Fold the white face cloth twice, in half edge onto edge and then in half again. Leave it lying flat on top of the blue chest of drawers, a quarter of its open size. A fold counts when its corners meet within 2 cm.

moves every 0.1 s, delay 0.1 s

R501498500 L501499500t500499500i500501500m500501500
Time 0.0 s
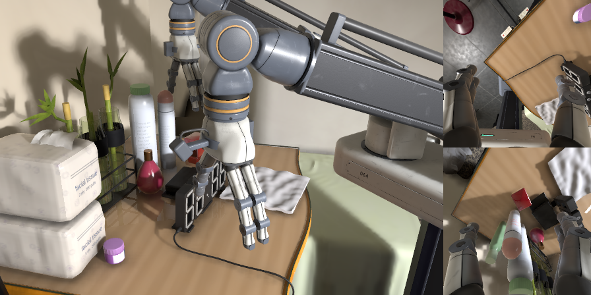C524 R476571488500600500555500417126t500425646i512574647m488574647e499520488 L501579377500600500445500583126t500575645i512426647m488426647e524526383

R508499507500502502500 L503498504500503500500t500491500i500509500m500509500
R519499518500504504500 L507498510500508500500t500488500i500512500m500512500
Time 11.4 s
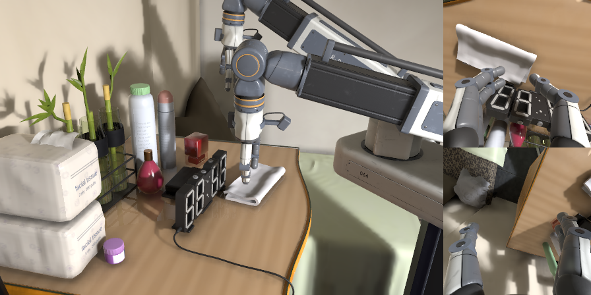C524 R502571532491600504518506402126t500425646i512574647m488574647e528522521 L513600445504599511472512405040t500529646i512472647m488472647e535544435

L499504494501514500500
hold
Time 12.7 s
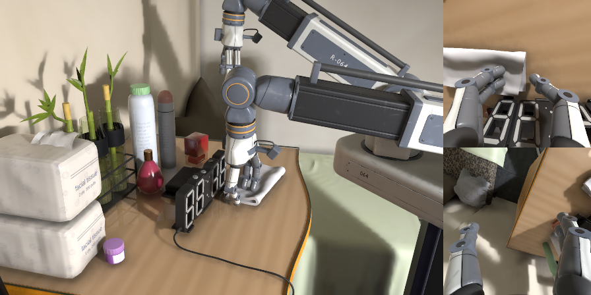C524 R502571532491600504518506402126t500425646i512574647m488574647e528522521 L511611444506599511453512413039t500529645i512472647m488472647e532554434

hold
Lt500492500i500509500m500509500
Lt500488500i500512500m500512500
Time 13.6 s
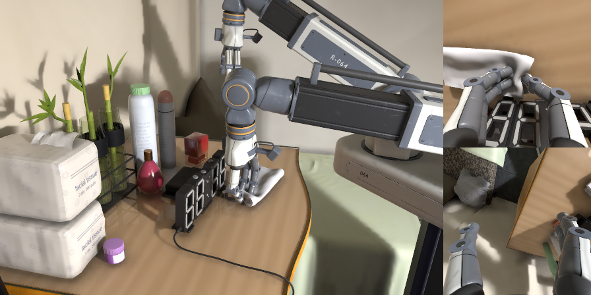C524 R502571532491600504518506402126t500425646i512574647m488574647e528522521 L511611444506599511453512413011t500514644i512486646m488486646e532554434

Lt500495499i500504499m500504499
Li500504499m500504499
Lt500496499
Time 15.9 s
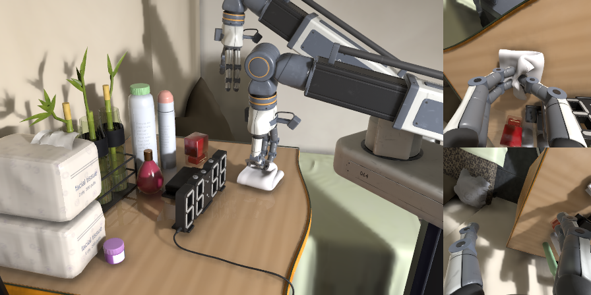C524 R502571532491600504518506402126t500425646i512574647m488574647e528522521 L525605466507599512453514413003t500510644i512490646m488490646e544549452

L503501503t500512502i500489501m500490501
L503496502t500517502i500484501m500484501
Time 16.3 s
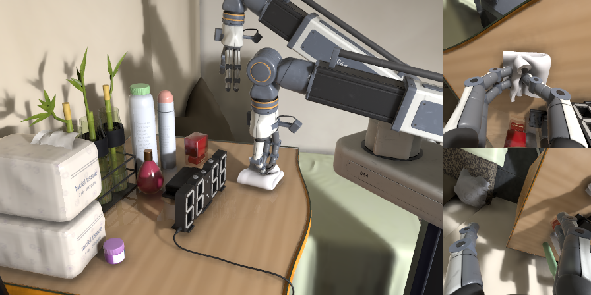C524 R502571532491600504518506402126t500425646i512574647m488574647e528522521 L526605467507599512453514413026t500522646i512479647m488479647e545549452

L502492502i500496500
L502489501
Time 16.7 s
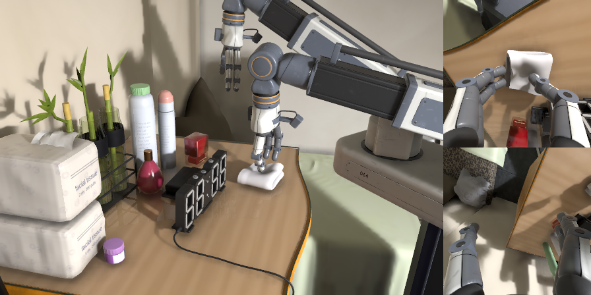C524 R502571532491600504518506402126t500425646i512574647m488574647e528522521 L526603468507599512453514413038t500528645i512473647m488473647e545547453

L502473499t500496500i500504500m500504500
L507485494497500502500t500495500i500505500m500505500
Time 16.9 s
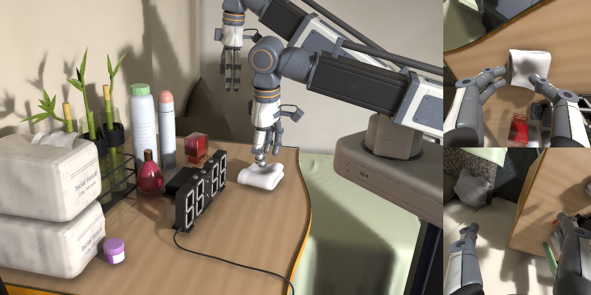C524 R502571532491600504518506402126t500425646i512574647m488574647e528522521 L526597468507599512453514413038t500528645i512473647m488473647e545541453

L512502489495500503500i500505500m500505500
L511519491494500503500t500499500i500501500m500501500
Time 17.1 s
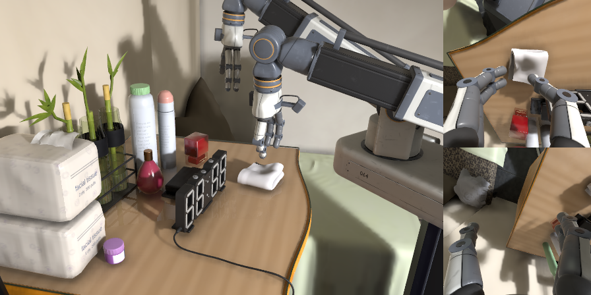C524 R502571532491600504518506402126t500425646i512574647m488574647e528522521 L527595468506599511453512413033t500525645i512476647m488476647e546540453

L506528496495500503500t500496499i500503499m500503499
L501529499496500502500t500497500i500502500m500502500
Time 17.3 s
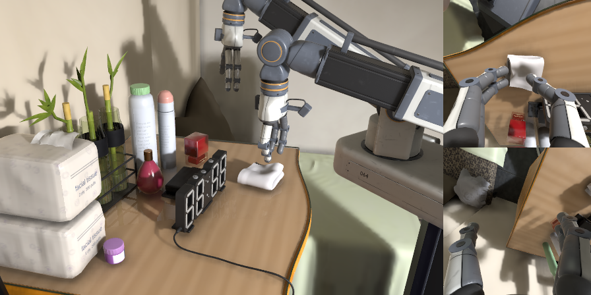C524 R502571532491600504518506402126t500425646i512574647m488574647e528522521 L529600465503600506453507412029t500524645i512478647m488477647e551546454

L501524500
L501514499t500496499i500504499m500504499
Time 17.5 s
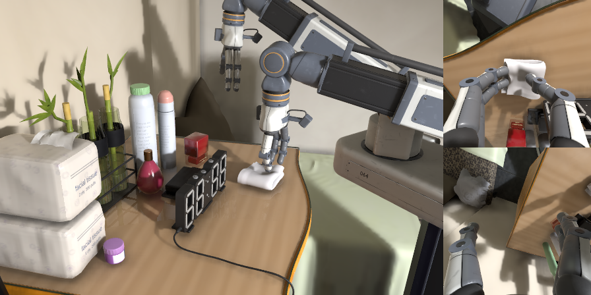C524 R502571532491600504518506402126t500425646i512574647m488574647e528522521 L529606465502600503453504412025t500521645i512479646m488479646e551550455

Lt500499500i500501500m500501500
Lt500496499i500503499m500503499
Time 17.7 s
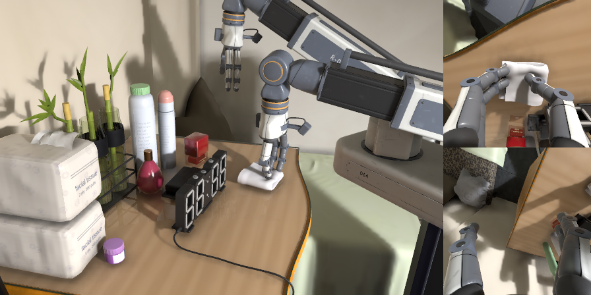C524 R502571532491600504518506402126t500425646i512574647m488574647e528522521 L529608465502600503453504412023t500520645i512480646m488480646e551551455

Lt500495499i500503499m500504499
L501499500t500497499m500503499
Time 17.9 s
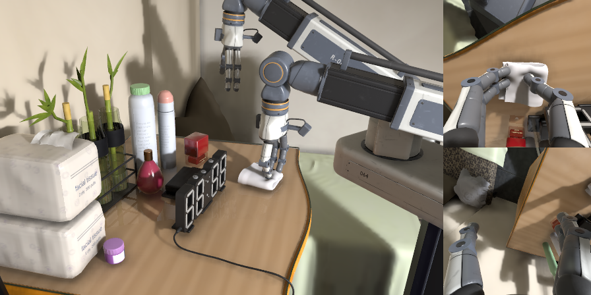C524 R502571532491600504518506402126t500425646i512574647m488574647e528522521 L529608465502600503453504412019t500518644i512482646m488482646e551551455

Lt500499500i500501500m500501500
hold
L501499500t500501501
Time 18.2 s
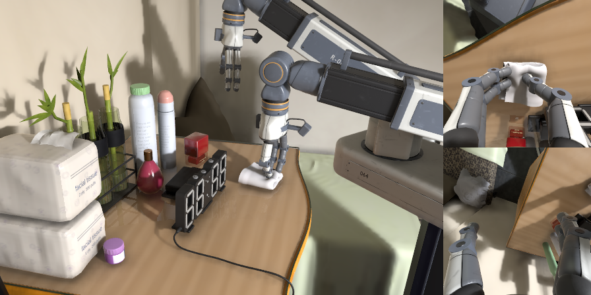C524 R502571532491600504518506402126t500425646i512574647m488574647e528522521 L529608465502600503453504412017t500517644i512483646m488483646e551551455

Lt500501501i500499501
Lm500499501
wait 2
L500489499i500501500m500501500
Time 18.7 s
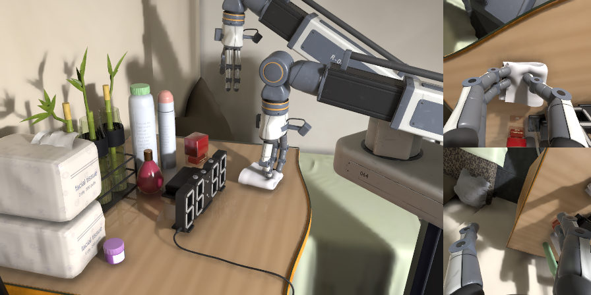C524 R502571532491600504518506402126t500425646i512574647m488574647e528522521 L529608466502600503453504412019t500518645i512482646m488482646e551551455

L501476499t500501500m500501500
L502461499t500508501i500493501m500493501
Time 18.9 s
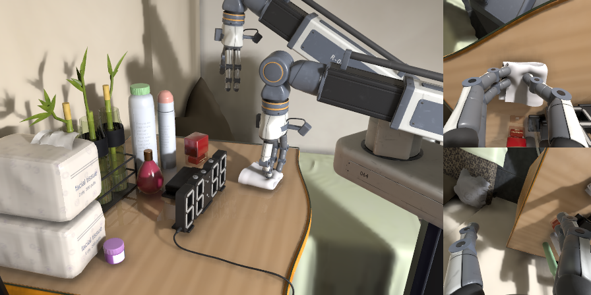C524 R502571532491600504518506402126t500425646i512574647m488574647e528522521 L529606466502600503453504412018t500518645i512482646m488482646e551548455

L504452498t500521501i500480501m500480501
L508446497t500529500i500472500m500472500
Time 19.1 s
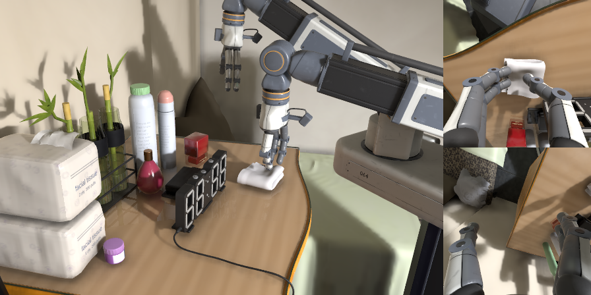C524 R502571532491600504518506402126t500425646i512574647m488574647e528522521 L529600465502600503453504412021t500519645i512482646m488481647e551545455

L514447494t500524499i500476499m500476499
L519454492501500501500t500514499
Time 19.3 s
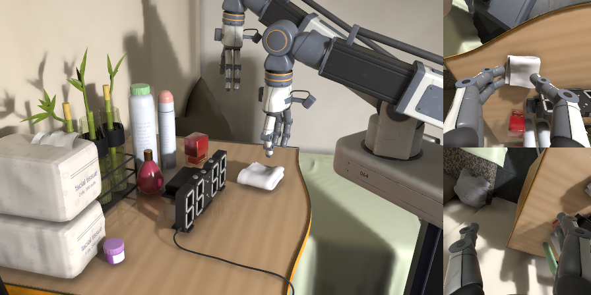C524 R502571532491600504518506402126t500425646i512574647m488574647e528522521 L531590465502600503453504412052t500535646i512467648m488467648e552536455

L520463492501500502500
L514478494
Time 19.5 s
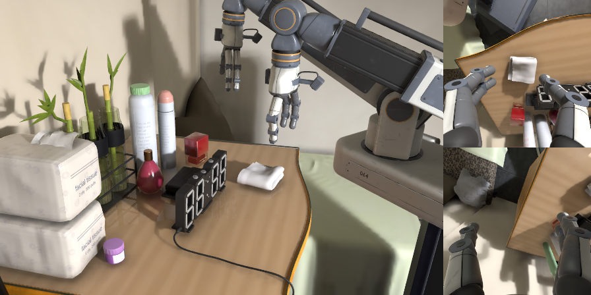C524 R502571532491600504518506402126t500425646i512574647m488574647e528522521 L535578463501600504453504412078t500548645i512454646m488454647e557525452

L507491497
hold
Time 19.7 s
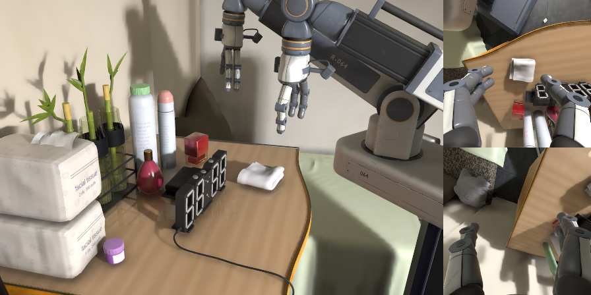C524 R502571532491600504518506402126t500425646i512574647m488574647e528522521 L537575462500600504453504412080t500549645i512452646m488452646e559524452

hold
hold
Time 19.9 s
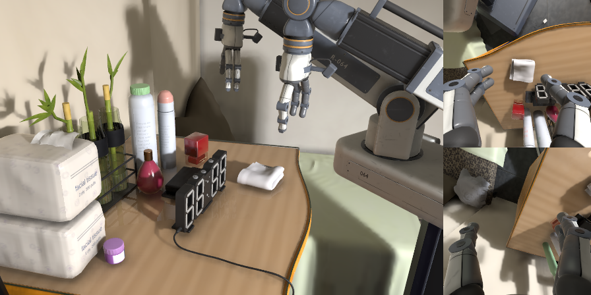C524 R502571532491600504518506402126t500425646i512574647m488574647e528522521 L537575462500600504453504412080t500549645i512452646m488452646e559524452

hold
hold
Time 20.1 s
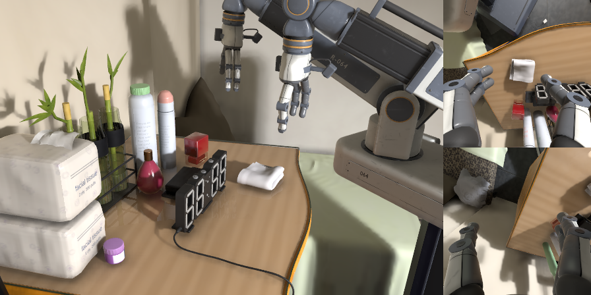C524 R502571532491600504518506402126t500425646i512574647m488574647e528522521 L537575462500600504453504412080t500549645i512452646m488452646e559524452

hold
hold
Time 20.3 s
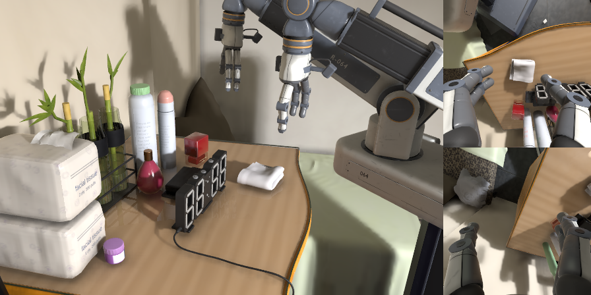C524 R502571532491600504518506402126t500425646i512574647m488574647e528522521 L537575462500600504453504412080t500549645i512452646m488452646e559524452

hold
hold
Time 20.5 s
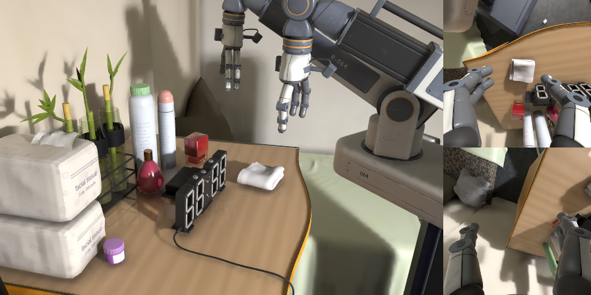C524 R502571532491600504518506402126t500425646i512574647m488574647e528522521 L537575462500600504453504412080t500549645i512452646m488452646e559524452

done
